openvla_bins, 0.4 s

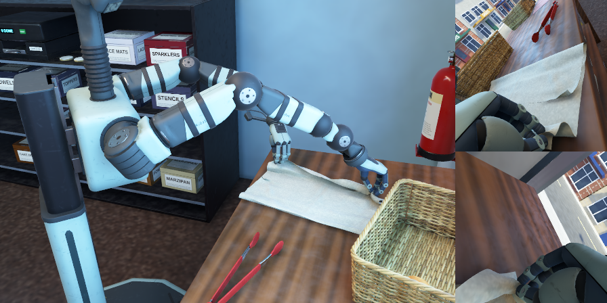R 405 107 1144, 10 91 40, 99 -12 1, 0, tips 13 38 103, 18 48 105, 4 47 104, -10 44 102. L 158 27 1315, -3 94 34, -28 -33 90, 0, tips 13 -35 103, 18 -47 105, 3 -46 105, -11 -42 102. Camera 673, -4 -89 -46

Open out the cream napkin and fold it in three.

126 126 124 134 130 124 0 128 128 128 128 128 128 128 128 128 128 128 128 125 125 120 132 129 122 0 128 128 128 128 128 128 128 128 128 128 128 128
